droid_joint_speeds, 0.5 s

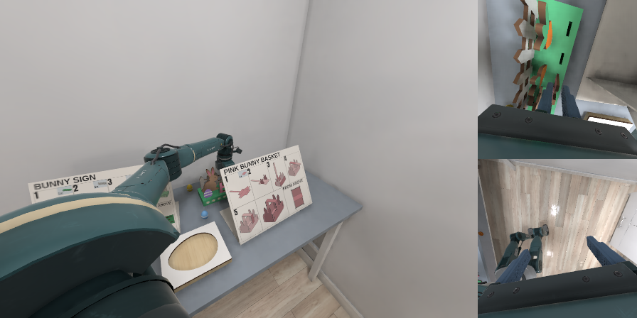R joints 26 127 -5 117 131 -95 19, 274 -395 418, 0 0 -100, 0 -100 0, 110. L joints 72 53 -74 46 -98 83 -29, 534 527 108, 0 -1 -100, -36 -93 1, 18. Torso joints 438. Base. Head 41 30. Camera 97 60 591, 65 57 -50, 66 -75 0

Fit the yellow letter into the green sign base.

[0.00, 0.00, 0.00, 0.00, 0.00, 0.00, 0.00, 0.00, 0.33, 0.25, 0.06, 0.25, -0.03, 0.42, 0.01, 0.84, 0.000, 0.000, 0.000, 0.000, 0.00, 0.00]
